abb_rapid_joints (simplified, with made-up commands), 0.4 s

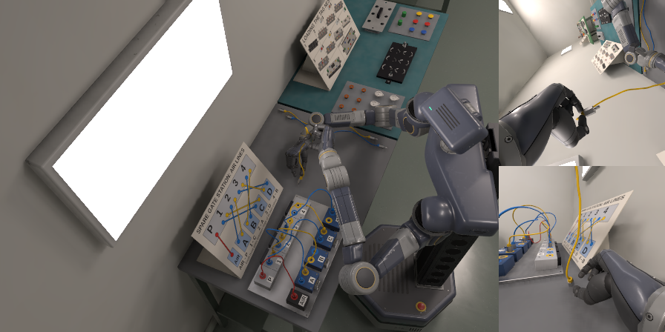R joints 60 46 -74 77 115 -58 -42, 523 -121 36, -7 74 -67, 74 49 46, 8, tips 15 30 124, 16 64 126, 7 43 74, -10 40 66, -21 39 59. L joints 40 98 -65 105 -71 28 97, 479 -64 394, 80 -56 -21, 55 83 -9, 0, tips 17 -36 107, 19 -54 108, 7 -45 63, -10 -43 55, -22 -42 51. Torso joints 545. Base. Camera 416 885 1633, 16 -53 -83, -98 -14 -11
T_ROB_R: MoveAbsJ [59.6,45.7,-74.1,76.9,114.6,-58.4,-41.5], v10, fine, tool0;
T_ROB_R: g_MoveTo 8.5;
T_ROB_R: Set_thumb [15.0,30.0,124.4];
T_ROB_R: Set_index [15.5,63.6,125.7];
T_ROB_R: Set_middle [6.6,43.4,74.2];
T_ROB_R: Set_ring [-9.6,39.8,65.9];
T_ROB_R: Set_little [-21.2,39.1,59.4];
T_ROB_L: MoveAbsJ [39.9,97.7,-64.9,105.2,-71.0,28.2,97.5], v10, fine, tool0;
T_ROB_L: g_MoveTo 0.0;
T_ROB_L: Set_thumb [16.8,-35.7,106.9];
T_ROB_L: Set_index [18.7,-54.3,108.2];
T_ROB_L: Set_middle [6.6,-44.7,62.5];
T_ROB_L: Set_ring [-10.0,-43.4,55.5];
T_ROB_L: Set_little [-21.8,-41.9,51.1];
Set_torso [545.0];
Set_base [0.0,0.0,0.0];

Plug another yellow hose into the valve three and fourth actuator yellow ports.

T_ROB_R: MoveAbsJ [60.6,43.4,-75.4,79.8,113.0,-57.1,-41.0], v50, fine, tool0;
T_ROB_R: g_MoveTo 8.7;
T_ROB_R: Set_thumb [14.8,29.8,123.8];
T_ROB_R: Set_index [15.4,63.6,125.7];
T_ROB_R: Set_middle [6.6,43.4,74.4];
T_ROB_R: Set_ring [-9.7,40.7,65.1];
T_ROB_R: Set_little [-20.6,39.0,58.7];
T_ROB_L: Set_thumb [18.4,-43.7,102.9];
T_ROB_L: Set_index [19.9,-47.0,104.1];
T_ROB_L: Set_middle [6.5,-44.0,63.1];
T_ROB_L: Set_ring [-10.1,-43.0,55.5];
T_ROB_L: Set_little [-21.1,-41.5,51.4];
